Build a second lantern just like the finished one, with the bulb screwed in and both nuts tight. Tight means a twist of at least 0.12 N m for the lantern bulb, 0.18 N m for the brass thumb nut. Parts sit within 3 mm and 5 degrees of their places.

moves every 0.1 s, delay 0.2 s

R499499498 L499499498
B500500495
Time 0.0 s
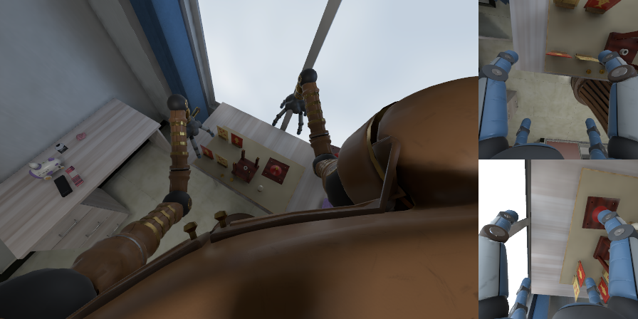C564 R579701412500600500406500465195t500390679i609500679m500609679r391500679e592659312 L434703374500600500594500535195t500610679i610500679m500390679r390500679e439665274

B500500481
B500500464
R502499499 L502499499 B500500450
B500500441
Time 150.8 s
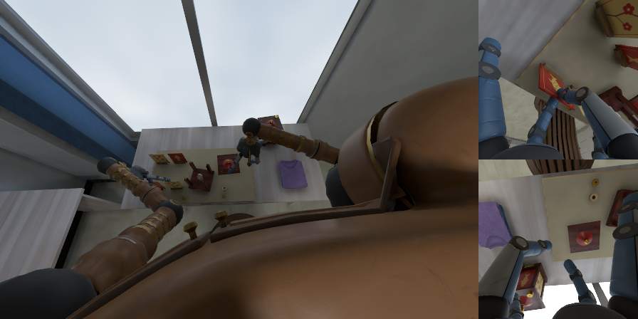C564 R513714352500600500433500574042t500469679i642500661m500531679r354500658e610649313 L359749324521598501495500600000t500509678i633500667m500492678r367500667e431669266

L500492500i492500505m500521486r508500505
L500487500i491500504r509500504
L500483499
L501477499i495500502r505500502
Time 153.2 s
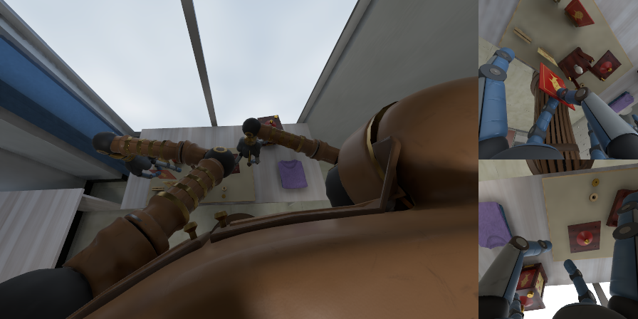C564 R513714352500600500433500574042t500469679i642500661m500531679r354500658e610649313 L398697324521598500505498600000t500509678i616500677m500492678r384500677e485626303

L543500501499504500500
L540500502499504500500
L532502502
L524503500500502499500
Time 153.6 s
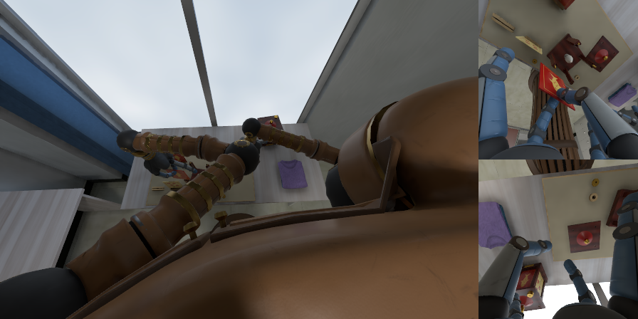C564 R513715352500600500433500574042t500469679i642500661m500531679r354500658e609649313 L418697324520598498511500599000t500509678i616500677m500492678r384500677e503614299

L515504499
L507505498
L503505498
L502504498
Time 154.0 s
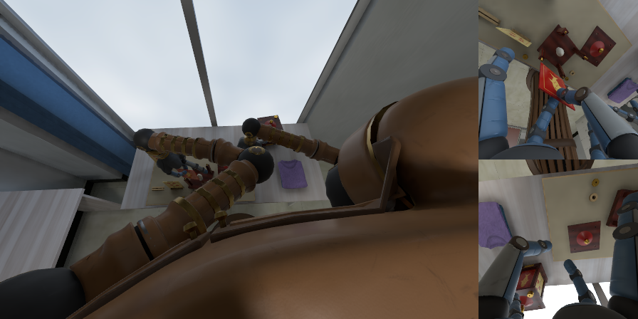C564 R513715352500600500433500574042t500469679i642500661m500531679r354500658e609649313 L429698325520598497515500599000t500509678i616500677m500492678r384500677e512612293

L501503498
hold
hold
hold
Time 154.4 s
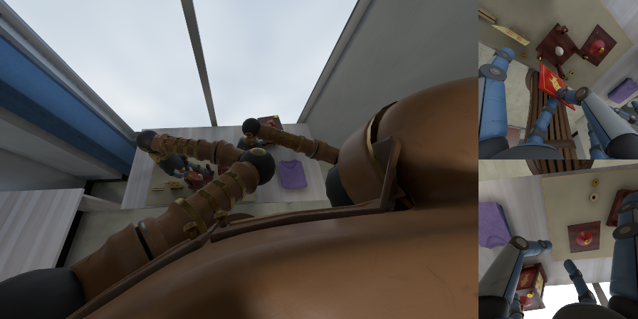C564 R513715352500600500433500574042t500469679i642500661m500531679r354500658e609649313 L431700325520598497515500599000t500509678i616500677m500492678r384500677e512613292

hold
L500501498501501500500
L500502497502501500500
L500503497
L500504497501500500500
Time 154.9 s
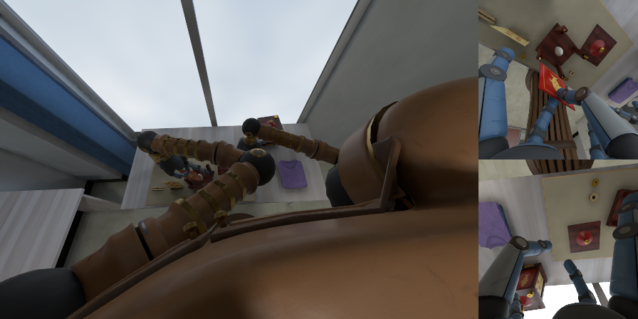C564 R513715352500600500433500574042t500469679i642500661m500531679r354500658e609649313 L431701325520598498516499599000t500509678i616500677m500492678r384500677e513613292

L499505498
L499505498
L499505498
L499505499
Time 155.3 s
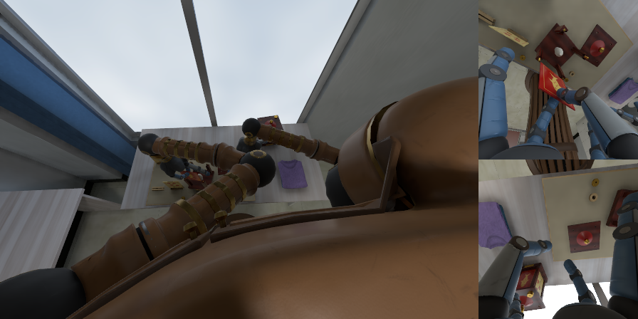C564 R513715352500600500433500574042t500469679i642500661m500531679r354500658e609649313 L431703324520598499516498599000t500509678i616500677m500492678r384500677e513614291

L500505499
L500505499
L499505499t500485490m500520487
L498504498
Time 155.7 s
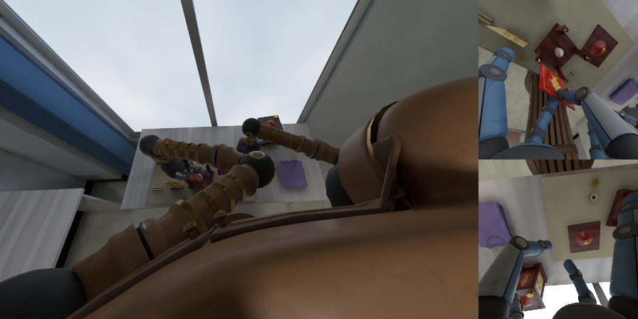C564 R513715352500600500433500574042t500469679i642500661m500531679r354500658e609649313 L431706324520598499516498599000t500509678i616500677m500492678r384500677e512615290

L498503499
L499503499
L500503499
L500502499
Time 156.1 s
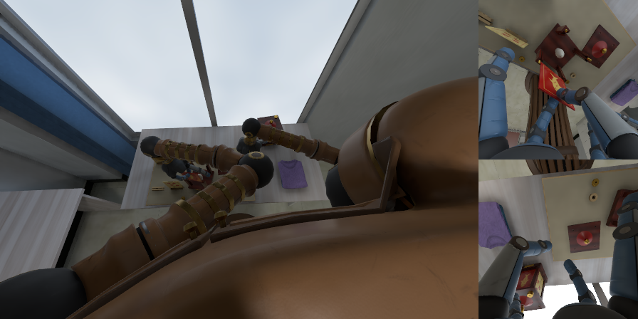C564 R513715352500600500433500574042t500469679i642500661m500531679r354500658e609649313 L431707325520598499516498599000t500508678i616500677m500492679r384500677e512616291

L500502499
L500503498
L499504498
L499505499
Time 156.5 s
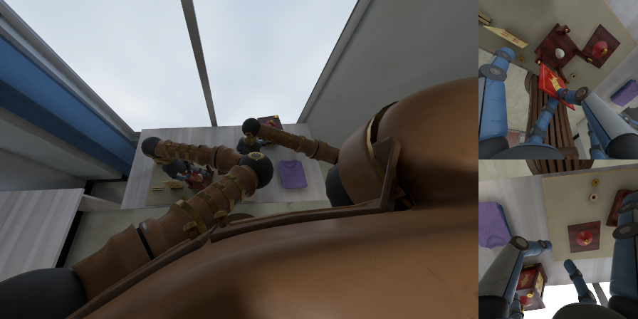C564 R513715352499600500433500574042t500469679i642500661m500531679r354500658e609649313 L431709325520598499516498599000t500508678i616500677m500492679r384500677e512616290

L499505499
L499504499
hold
L500499498
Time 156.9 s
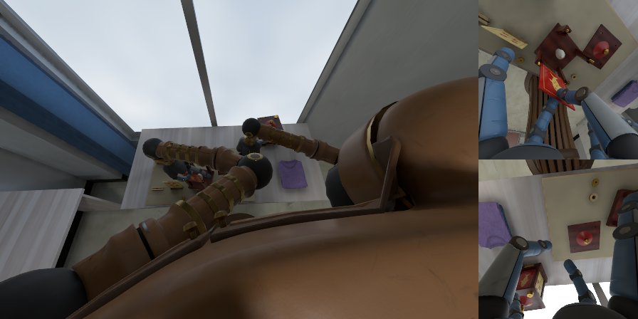C564 R513715352500600500433500574042t500469679i642500661m500531679r354500658e609649313 L431711325520598499516498599000t500508678i616500677m500492679r384500677e511617290

L500499498
hold
L499502498
L499505498
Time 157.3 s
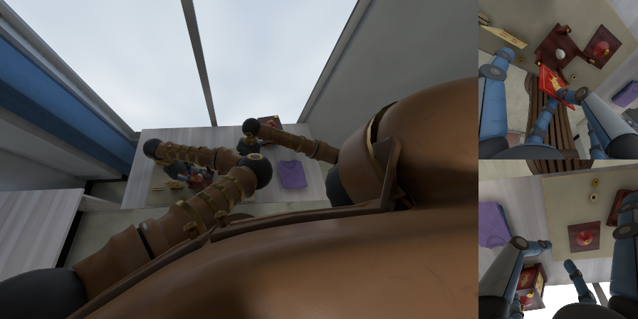C564 R513715352499600500433500574042t500469679i642500661m500531679r354500658e609649313 L431711325520598499516498599000t500508678i616500677m500492679r384500677e511617290

L500509498
L500513498
L499516498
L499518499
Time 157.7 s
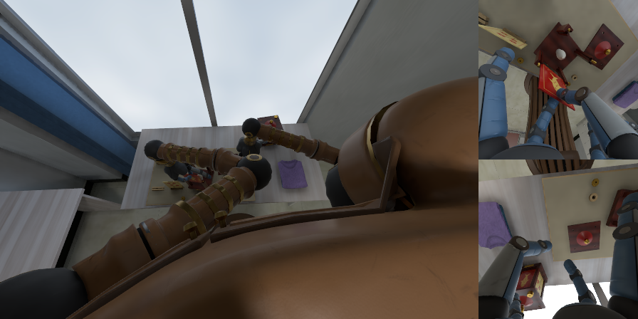C564 R513715352500600500433500574042t500469679i642500661m500531679r354500658e609649313 L431716324520598499516498599000t500508678i616500677m500492679r384500677e510619290

L500519499
L500520499501500501500
L500520499501500503500
L500519498501500504500
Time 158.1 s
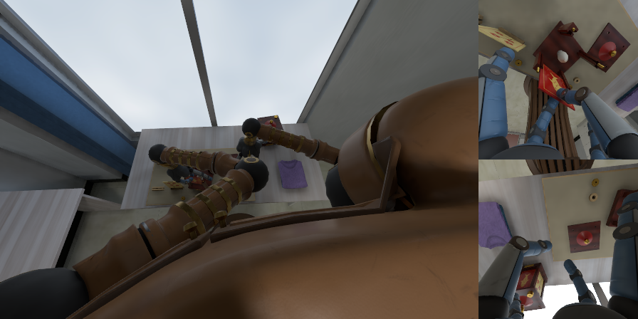C564 R513715352500600500433500574042t500469679i642500661m500531679r354500658e609649313 L431724324520598499516498599000t500508678i616500677m500492679r384500677e509622289

L501518498502500504500
L501516498502500505500
L501514498501500505500
L501513499501500504500
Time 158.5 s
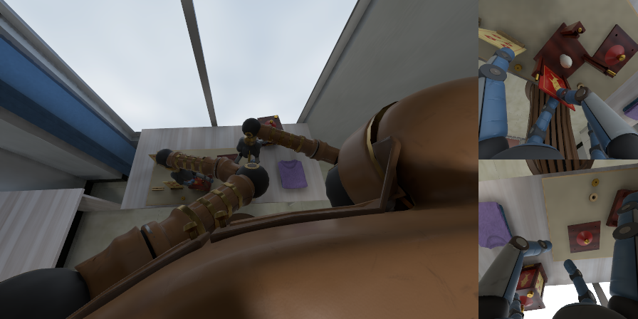C564 R513715352500600500433500574042t500469679i642500661m500531679r354500658e609649313 L431733324514599500516498599000t500508678i616500677m500492679r384500677e510626284

L501510500501500503500e501507493
L500507499e501505494
L500503499e500502498
hold
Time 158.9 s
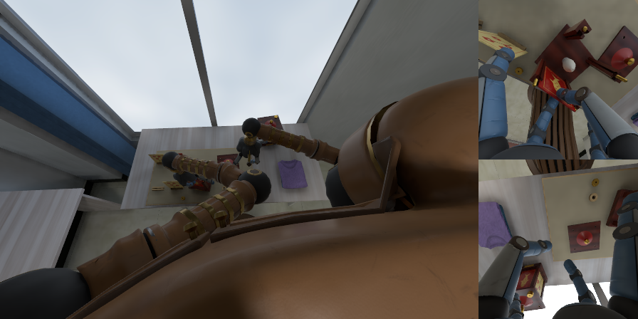C564 R513714352500600500433500574042t500469679i642500661m500531679r354500658e609649313 L431737325509600501516498599000t500508678i616500677m500492679r384500677e511627282

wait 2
L500500499
L500501499
L500503499
L501503499
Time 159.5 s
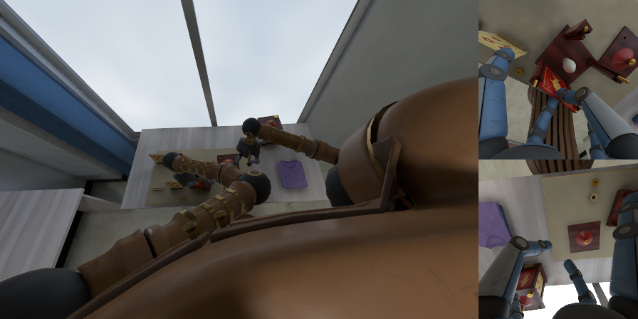C564 R513714352500600500433500574042t500469679i642500661m500531679r354500658e609649313 L431738325509600501516497599000t500508678i616500677m500492679r384500677e511628281

L501502498
L500502498
L500502498
L500502499
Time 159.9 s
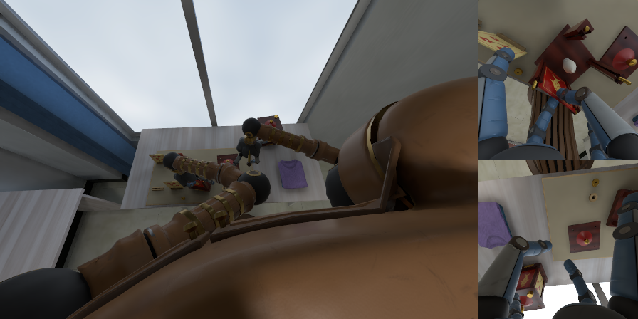C564 R513714352500600500433500574042t500469679i642500661m500531679r354500658e609649313 L431739325509600501516497599000t500508678i616500677m500492679r384500677e511629281

L500502499
hold
L500502498
hold
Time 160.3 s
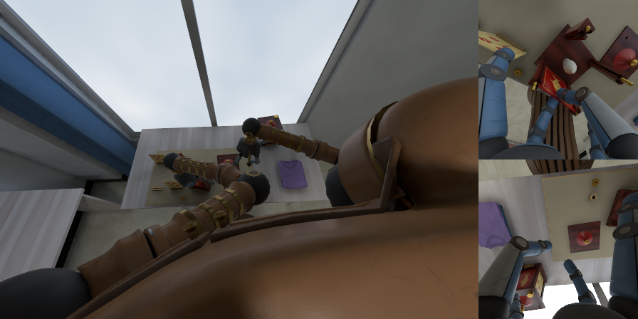C564 R513714352500600500433500574042t500469679i642500661m500531679r354500658e609649313 L431740325509600501516497599000t500508678i616500677m500492679r384500677e510629281

L499502498
L499502499
L499502499
L499499498
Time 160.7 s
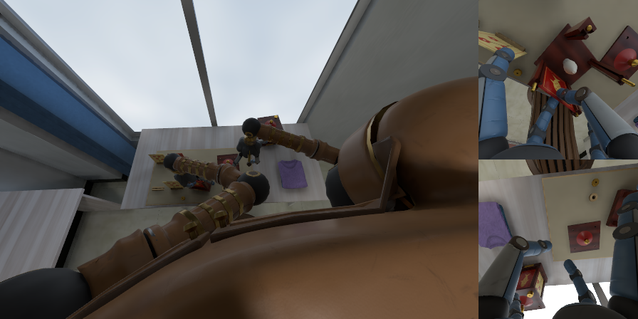C564 R513714352500600500433500574042t500469679i642500661m500531679r354500658e609649313 L431740325509600501516498599000t500508678i616500677m500492679r384500677e510629281

hold
L500500499
hold
hold
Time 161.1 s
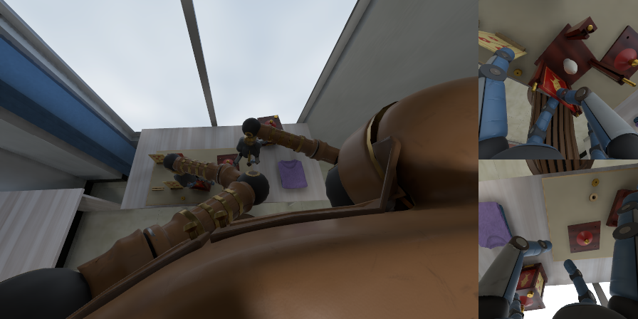C564 R513714352500600500433500574042t500469679i642500661m500531679r354500658e609649313 L431740325509600501516497599000t500508678i616500677m500492679r384500677e510629281

hold
Lt500489493m500517489
Lt500496497m500507496
L499500499t500501500m500499500
Lt500501500
Lt500501500m500498500
Lt500502500m500498500
Lt500505500i504500498m500494500r496500498
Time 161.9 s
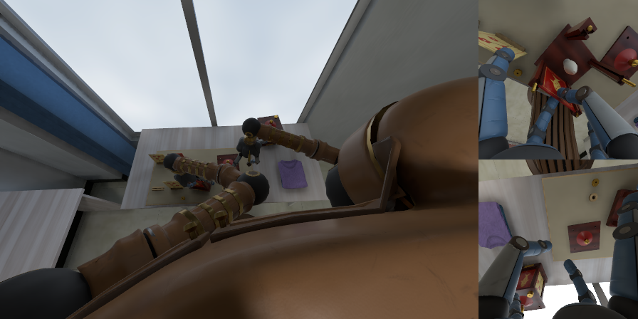C564 R513714352500600500433500574042t500469679i642500661m500531679r354500658e609649313 L431740325509600501516497599001t500511678i616500677m500490679r384500677e510629281

Lt500510500i515500492m500489500r485500492
Lt500508500i517500491m500491500r483500491
Li517500490r483500490
Li515500490r485500490
Li513500490r487500490
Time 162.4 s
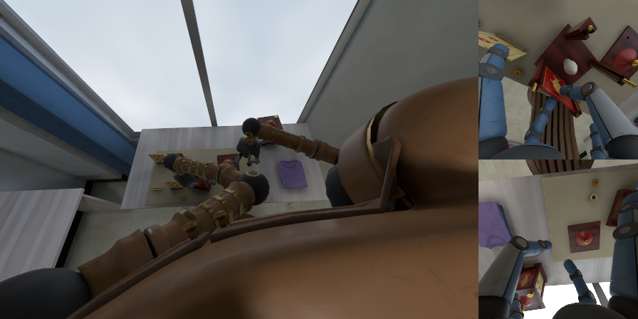C564 R513714352500600500433500574042t500469679i642500661m500531679r354500658e609649313 L431740325509600501516497599018t500519678i628500671m500482679r372500671e510629281

hold
L500499498
Li504500496r496500496
L500497499
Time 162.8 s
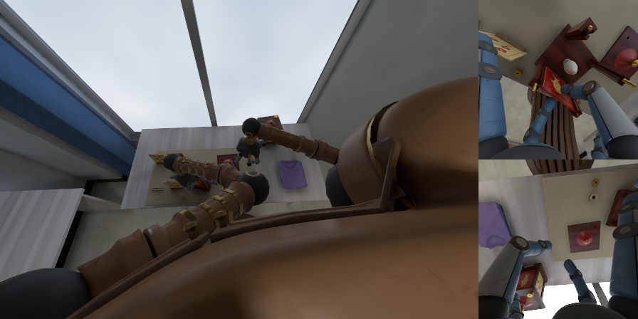C564 R513714352500600500433500574042t500469679i642500661m500531679r354500658e609649313 L431740324509600501516497599021t500520678i643500661m500479679r357500661e510629281

L500494500
L499487500t500500501
L497480500
L497470501
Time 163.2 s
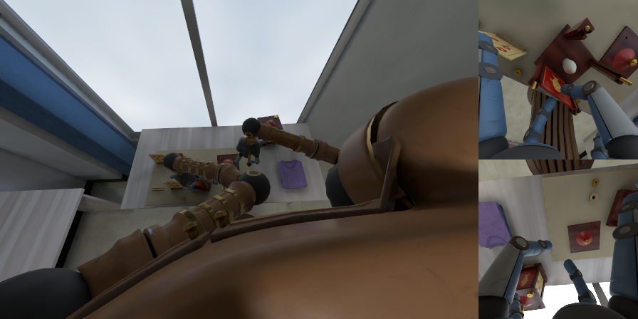C564 R513714352500600500433500574042t500469679i642500661m500531679r354500658e609649313 L431737325509600501516497599021t500520678i643500660m500479679r357500660e511628281

L497463502
L496468503499500500500
L495477504
L491488507499499500500
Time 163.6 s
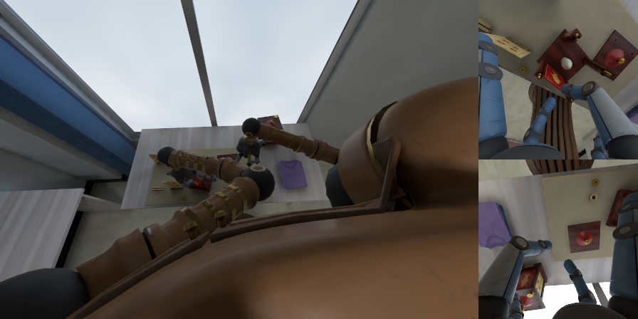C564 R513714352500600500433500574042t500469679i642500661m500531679r354500658e609649313 L430724326509600501516497599021t500520679i643500660m500479679r357500660e513622284

L486495510
L480500513499498499500
L475501517500498499500
L470501521500497499500
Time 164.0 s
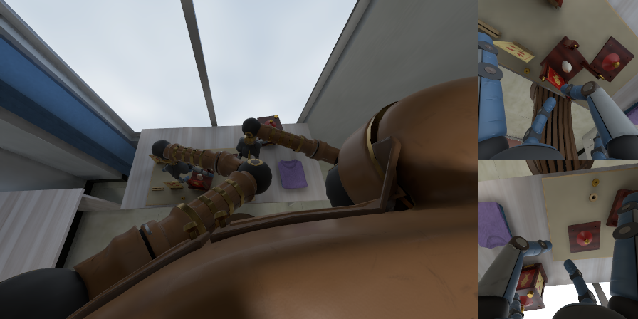C564 R513714352499600500433500574042t500469679i642500661m500531679r354500658e609649313 L425720330509600500515499599021t500520679i643500660m500479679r357500660e511621287

L467500524500496499500
L464500525500496499500
L463500525500496499500
L463500526501496498500
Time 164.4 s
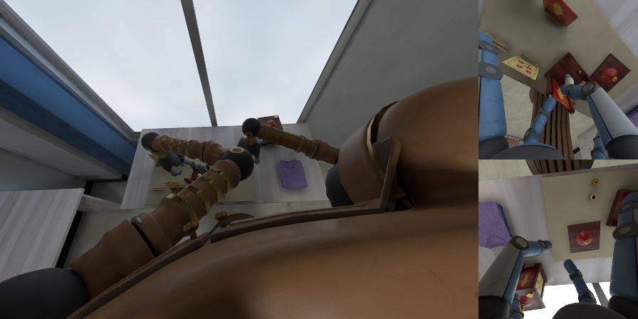C564 R513714352499600500433500574042t500469679i642500661m500531679r354500658e609649313 L412721340511599499510499600021t500520679i643500660m500479679r357500660e498622298

L463499527501496498500
L462498525501496499500
L462498523501496499500
L464499520501497499500
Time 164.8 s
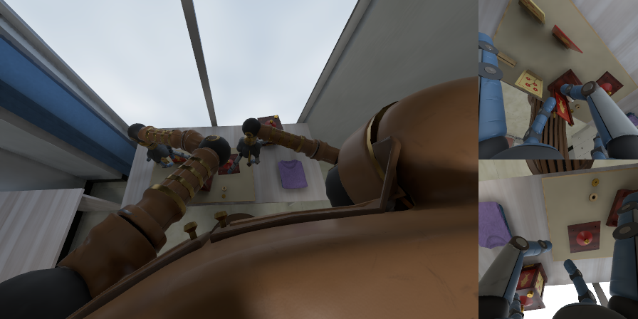C564 R513714352499600500433500574042t500469679i642500661m500531679r354500658e610649313 L394721353514599499503500600021t500520679i643500660m500479679r357500660e475622312

L466501519501498499500
L466504519501498499500
L464508518501497499500
L464512517501498499500
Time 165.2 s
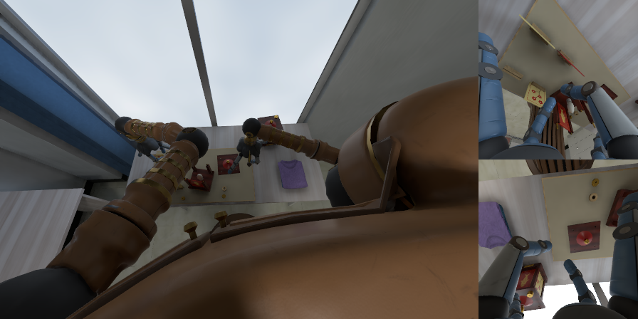C564 R513714352499600500433500574042t500469679i642500661m500531679r354500658e610649313 L381722362516599499500501600021t500520679i643500660m500479679r357500660e461621316

L464513516501498498500
L466514513
L470516511502499499500
L478516508502499499500
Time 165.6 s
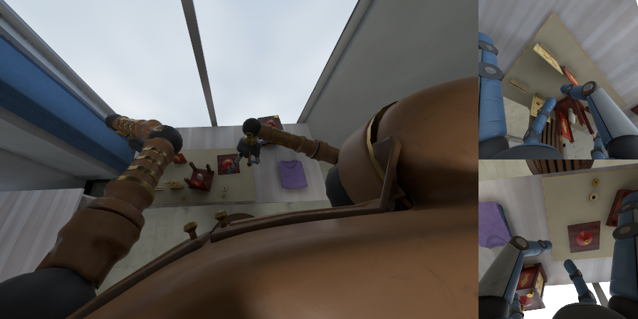C564 R513714352499600500433500574042t500469679i642500661m500531679r354500658e610649313 L365727369519598499497502600021t500520679i643500660m500479679r357500660e438621319

L486516504
L494519501
L500521500
L501522500
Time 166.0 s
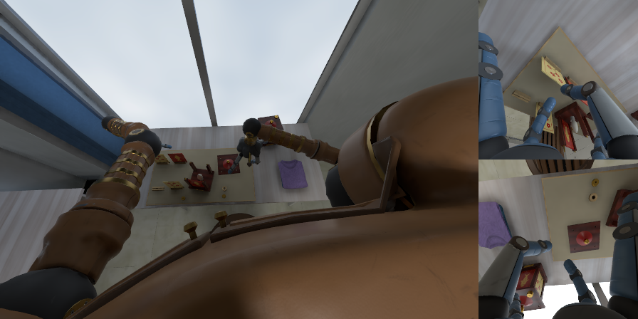C564 R514714352500600500433500574042t500469679i642500661m500531679r354500658e611649313 L356736373521598499496501600021t500520679i643500660m500479679r357500660e417623315

L500523499
L499520499
L499514499
L500507498
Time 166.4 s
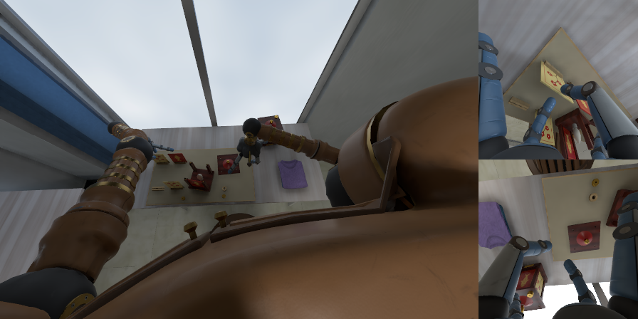C564 R514714352499600500433500574042t500469679i642500661m500531679r354500658e610649313 L356745373520598500496501600021t500520679i643500660m500479679r357500660e411626311

hold
hold
hold
hold
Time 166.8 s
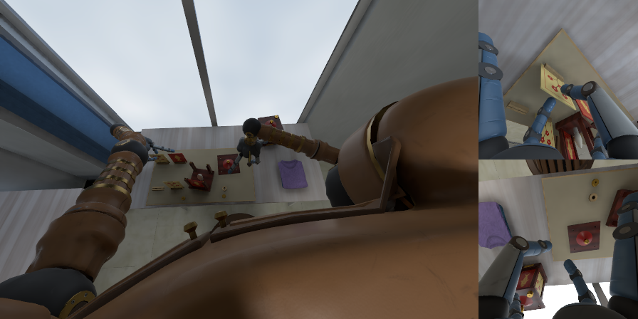C564 R514714352500600500433500574042t500469679i642500661m500531679r354500658e611649313 L356748374520598500496500600021t500520679i643500660m500479679r357500660e407627309

hold
L501498497
hold
hold
hold
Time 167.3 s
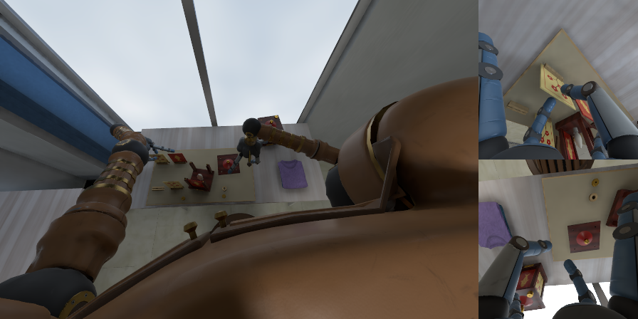C564 R514714352500600500433500574042t500469679i642500661m500531679r354500658e611649313 L356748373520598501496500600021t500520679i643500660m500479679r357500660e408628309

Lt500494500i503500497m500505500r497500497
L502498498
Lt500494500m500505500
L502499499t500494500m500506500
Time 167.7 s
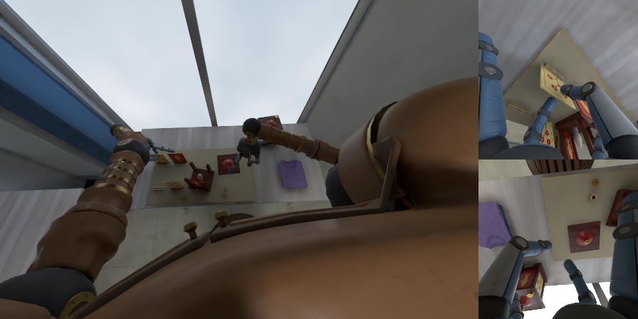C564 R514714352500600500433500574042t500469679i642500661m500531679r354500658e610649313 L356748373520598501496500600017t500518679i643500661m500481679r357500661e408628309

L500499498500499500500t500494500m500505500
Lt500494500m500506500
Lt500495499m500506499
Lm500506499
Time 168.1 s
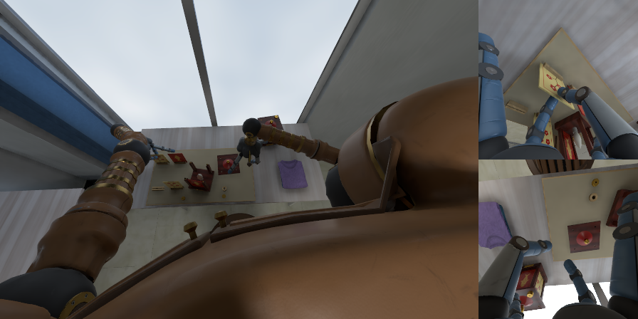C564 R514714352500600500433500574042t500469679i642500661m500531679r354500658e610649313 L357748373520598501495500600002t500509680i642500661m500488679r358500661e408628309

Lt500494496i503500497m500509495r497500497
Lt500488492i499500500m500516489r501500500
Lt500483489i495500504m500522484r505500504
Lt500484490i493500505r507500505
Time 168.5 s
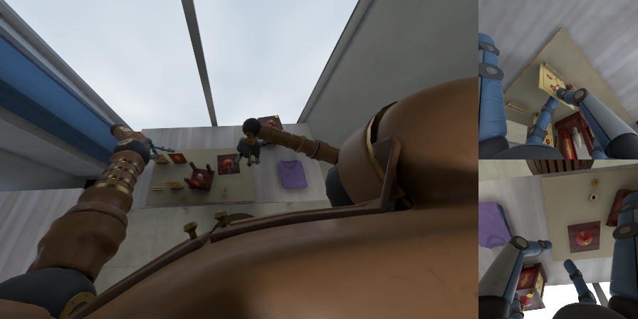C564 R514714352500600500433500574042t500469679i642500661m500531679r354500658e610649313 L357748374520598501495500600000t500508679i641500662m500490680r359500662e408628309

L501498498i495500504r505500504
L501495498i497500502r503500502
L501491498i499500500r501500500
L501487499e504493506
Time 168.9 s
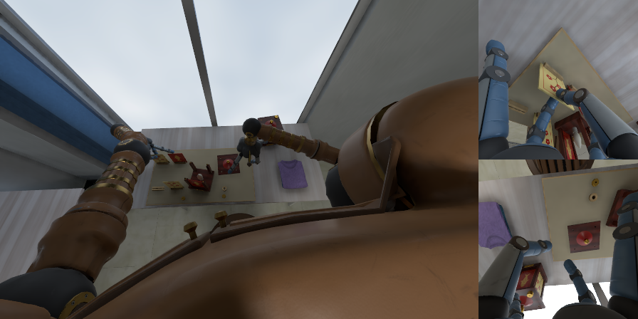C564 R514714352500600500433500574042t500469679i642500661m500531679r354500658e611649313 L357748373520598501495500600000t500507678i630500670m500490678r370500670e409628309

L502483499i496500502r504500502e507491508
L501477498i493500504r507500504e511491509
L502471498500501500500i492500505r508500505e515490510
L502465496e518487512
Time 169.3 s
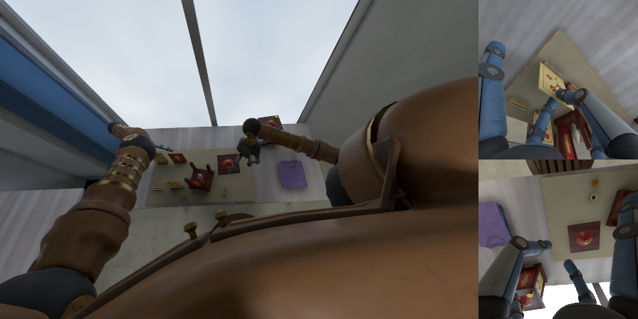C564 R514714352500600500433500574042t500469679i642500661m500531679r354500658e611649313 L357742373520598501495500600000t500507678i628500671m500490678r372500671e414625312

L502459496499501500500
L502457496499502500500
L501458496499503500500
L503463496
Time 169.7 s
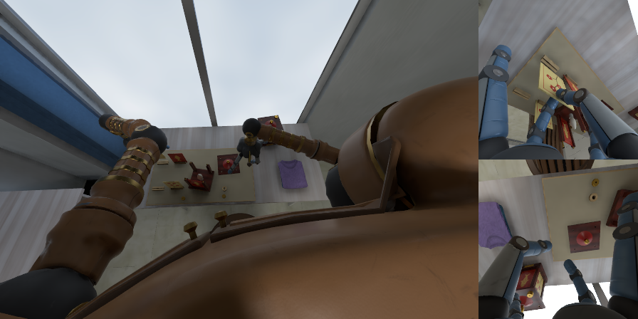C564 R514715352500600500433500574042t500469679i642500661m500531679r354500658e610649313 L358726373520598501496499600000t500507678i621500675m500490678r379500675e425620318

L505468495499503499500e510487507
L508474495499505499500e509488506
L510479494499506499500e510492504
L516482494499509500500e515496503
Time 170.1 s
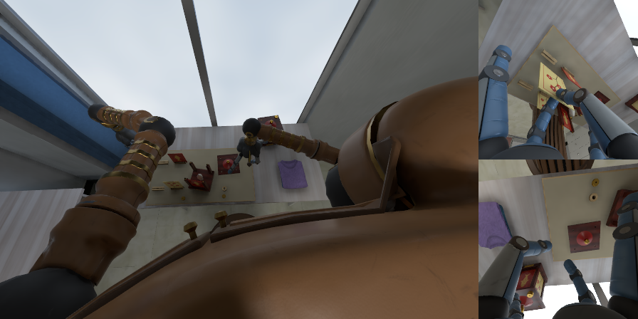C564 R514714352500600500433500574042t500469679i642500661m500531679r354500658e610649313 L360711371520598500501500600000t500507678i621500675m500490678r379500675e433614322

L521484492499513500500
L525485492499515499500
L526487491499516499500
L526489491499517500500
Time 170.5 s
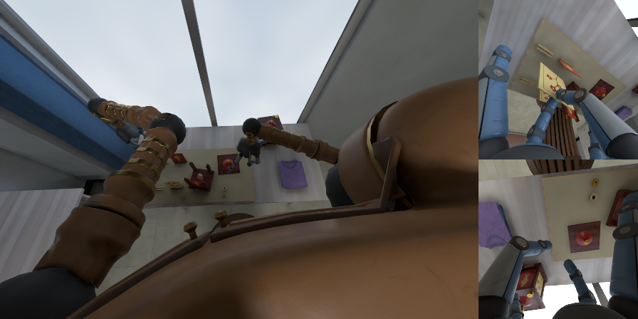C564 R514714352500600500433500574042t500469679i642500661m500531679r354500658e610649313 L369702368520598496520500598000t500507678i621500675m500490678r379500675e446611323

L527491490500518500500
L528492490500517499500
L530493489499517499500
L529494488499517499500e526503492
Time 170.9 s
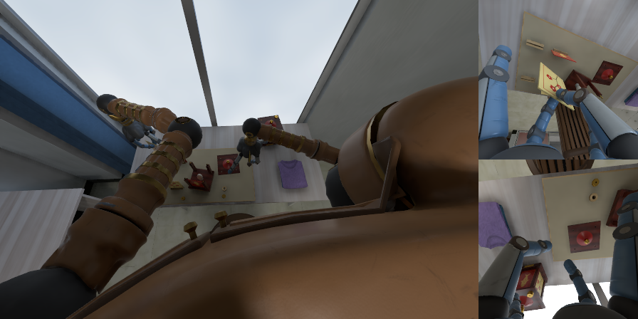C564 R513714352500600500433500574042t500469679i642500661m500531679r354500658e610649313 L381698364518598492545500589000t500507678i621500675m500490678r379500675e459614320

L527495488499517499500
L527495488500517499500
L529497487500517499500
L531498486499517499500
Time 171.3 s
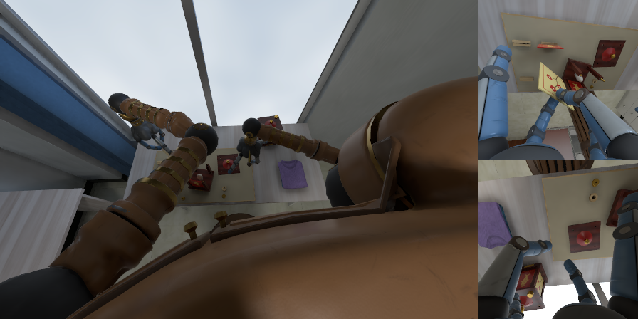C564 R513714352500600500433500574042t500469679i642500661m500531679r354500658e610649313 L394696360515598487567500574000t500507678i621500675m500490678r379500675e472617315

L532499485499517500500
L533499484500517499500
L534500484500517499500e529505481
L533501483499517499500e532494485
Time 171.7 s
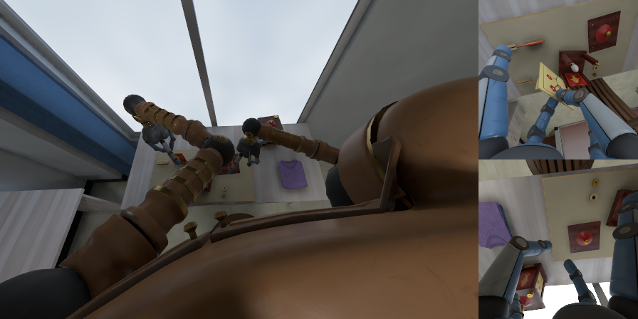C564 R513714352500600500433500574042t500469679i642500661m500531679r354500658e610649313 L408695354511598484584499554000t500507678i621500675m500490678r379500675e486622306

L533500482499517499500e532492484
L534500482499517500500e530500478
L534500482499517500500
L534500483499517499500
